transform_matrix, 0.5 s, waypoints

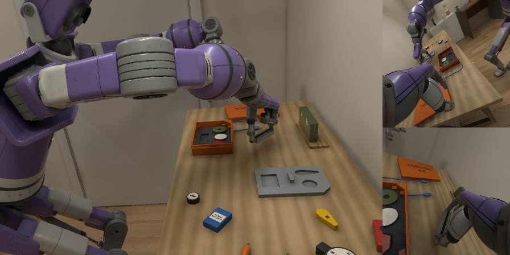R 622 -146 47, 0 0 -100, 87 50 0, 48, tips 15 5 125, 15 91 126, 6 45 63, -10 43 56. L 585 190 92, 0 0 -100, 15 99 0, 22, tips 16 -21 125, 15 -72 126, 7 -43 74, -10 -40 66. Base. Camera 307 -918 451, 14 90 -41, 97 -20 -11
right matrix: -0.498 0.867 -0.004 0.622 0.867 0.498 -0.003 -0.146 0.000 -0.005 -1.000 0.047; gripper: 0.048; thumb: 0.015 0.005 0.125; index: 0.015 0.091 0.126; middle: 0.006 0.045 0.063; ring: -0.010 0.043 0.056
left matrix: -0.988 0.153 -0.001 0.585 0.153 0.988 -0.003 0.190 0.001 -0.003 -1.000 0.092; gripper: 0.022; thumb: 0.016 -0.021 0.125; index: 0.015 -0.072 0.126; middle: 0.007 -0.043 0.074; ring: -0.010 -0.040 0.066
base: 0.000 0.000 0.000

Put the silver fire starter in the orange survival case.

right matrix: -0.564 0.825 -0.003 0.607 0.825 0.564 -0.002 -0.136 0.000 -0.004 -1.000 0.065; gripper: 0.032; thumb: 0.016 0.017 0.124; index: 0.016 0.078 0.126
left thumb: 0.015 -0.021 0.125; index: 0.015 -0.071 0.126
